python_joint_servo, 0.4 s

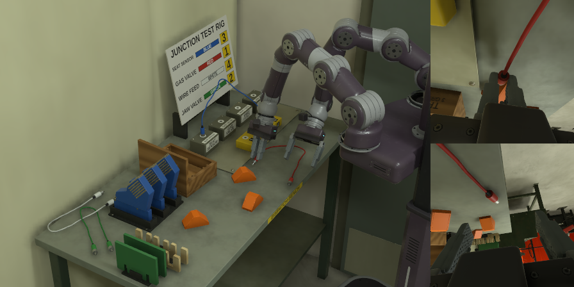R joints -33 56 14 105 102 45 7, 311 160 79, -20 69 -69, -96 -28 0, 94. L joints -7 63 0 96 -38 34 -37, 467 218 51, -8 36 -93, -98 -19 1, 14. Torso joints 785. Base. Camera -965 1760 1381, 62 -58 -52, -68 -73 0
right.servo_j([-0.583, 0.971, 0.240, 1.839, 1.786, 0.784, 0.124])
right.gripper.move(0.094)
left.servo_j([-0.123, 1.096, 0.006, 1.684, -0.670, 0.595, -0.651])
left.gripper.move(0.014)
torso.move(0.785)
base.move(0.000, 0.000, 0.000)

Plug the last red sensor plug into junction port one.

right.servo_j([-0.655, 1.153, 0.208, 1.629, 1.801, 0.740, 0.197])
left.servo_j([-0.061, 1.087, -0.015, 1.672, -0.560, 0.554, -0.802])
left.gripper.move(0.000)
